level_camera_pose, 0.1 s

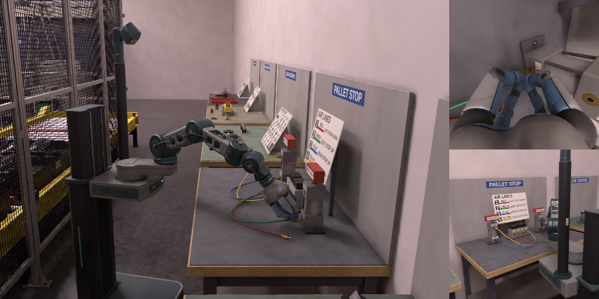R 274 617 1435, 61 79 -10, 44 -44 -79, 6, tips 0 -15 157, 8 0 157, 0 10 158, -10 0 158. Base. Camera 670, 0 24 97, 100 -1 0
R569654609561579490544456421006t500500500i500500500m500500500r500500500 B500500500

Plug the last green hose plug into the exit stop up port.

R570654609561579490544456421000t500516491i477500485m500474483r526500483
